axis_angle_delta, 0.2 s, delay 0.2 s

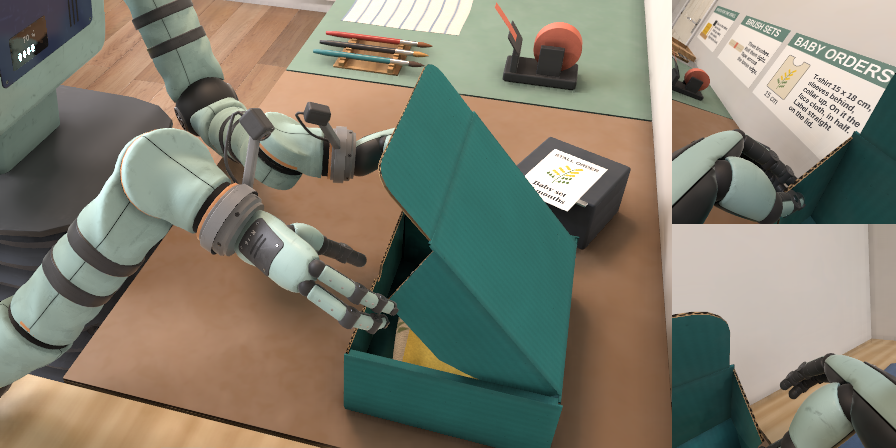R 549 -232 190, 75 38 -54, 52 -84 14, 67, tips 13 0 105, 18 79 105, 3 79 105. L 585 13 154, 93 -37 -8, -37 -93 0, 0, tips 13 -32 104, 18 -45 105, 3 -45 106. Base. Camera 657 -693 642, -22 74 -63, 96 28 0

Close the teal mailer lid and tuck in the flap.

right position: -0.5 -2.4 2.9; rotation: -0.70 0.38 0.60 12.5; gripper: 6.6; thumb: 0.0 0.0 0.0; index: 0.0 0.0 0.0; middle: 0.0 0.0 0.0
left position: 0.0 0.0 -0.1; rotation: -0.64 -0.16 -0.75 0.1; gripper: 0.0; thumb: 0.1 -0.7 -0.2; index: 0.0 0.4 -0.1; middle: 0.0 0.5 -0.2
base: 0.0 0.0 0.0
